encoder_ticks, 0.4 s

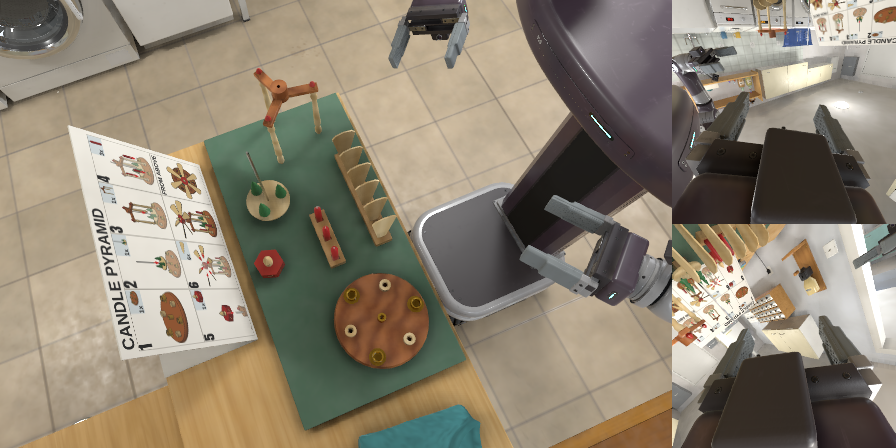R joints 70 29 83 80 -116 -81 -168, 278 -205 266, 68 73 -7, -66 65 39, 94. L joints 60 56 27 127 -111 -73 137, 276 165 310, 56 -83 -7, 81 53 24, 94. Torso joints 901. Camera 610 260 932, -10 -33 -94, -92 39 -4
2840,2373,2990,2961,733,1128,140,94,2734,2689,2359,3497,787,1214,3606,94,901

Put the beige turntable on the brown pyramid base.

2818,2371,2971,2968,758,1136,197,94,2714,2692,2360,3481,801,1218,3573,94,901
